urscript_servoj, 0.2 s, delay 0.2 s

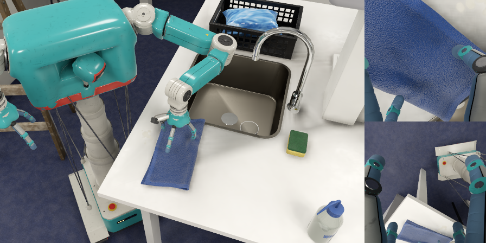R joints 87 72 -53 117 113 -105 -58, 369 -261 1164, -1 0 -100, -59 81 0, 126, tips 0 -73 123, 72 0 123, 0 72 123, -72 0 123. L joints 57 58 -55 116 -100 94 -73, 403 239 945, -1 -2 -100, -75 -66 2, 96, tips 0 54 123, 96 0 108, 0 -56 123, -96 0 109. Torso joints 481. Camera 1139 -107 1923, -60 29 -75, 45 90 0
servoj([1.5226, 1.2653, -0.9319, 2.0420, 1.9637, -1.8318, -1.0063]) # right
rq_move(0) # right
set_thumb([0.000, -0.073, 0.123]) # right
set_index([0.072, 0.000, 0.123]) # right
set_middle([0.000, 0.072, 0.123]) # right
set_ring([-0.072, 0.000, 0.123]) # right
servoj([0.9976, 1.0098, -0.9585, 2.0170, -1.7473, 1.6415, -1.2687]) # left
rq_move(60) # left
set_thumb([0.000, 0.054, 0.123]) # left
set_index([0.096, 0.000, 0.108]) # left
set_middle([0.000, -0.056, 0.123]) # left
set_ring([-0.096, 0.000, 0.109]) # left
set_torso([0.481])

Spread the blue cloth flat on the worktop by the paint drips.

servoj([1.0394, 0.9189, -0.9646, 1.9164, -1.7713, 1.6700, -0.9979]) # left
rq_move(107) # left
set_thumb([0.000, 0.046, 0.123]) # left
set_index([0.097, 0.000, 0.109]) # left
set_middle([0.000, -0.037, 0.123]) # left
